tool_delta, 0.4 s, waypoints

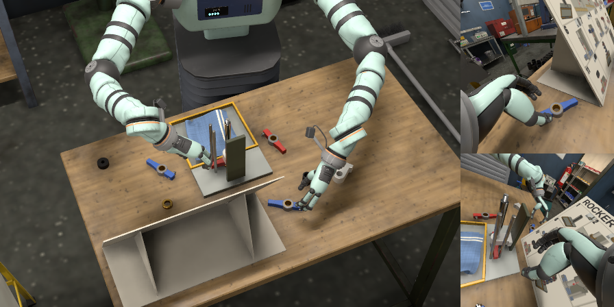R -103 1397 1057, 10 97 24, 93 0 -37, 43, tips 13 11 105, 18 67 105, 3 67 105. L 161 1490 1010, -50 86 6, 11 0 99, 40, tips 12 -13 105, 18 -66 106, 3 -66 105. Base. Camera 1549, -1 79 61, 100 1 0

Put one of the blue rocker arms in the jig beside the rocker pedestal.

R500500500500500500499t500499500m500500500 L500500500500500500506t500510501i497489501m500515490 B500500500
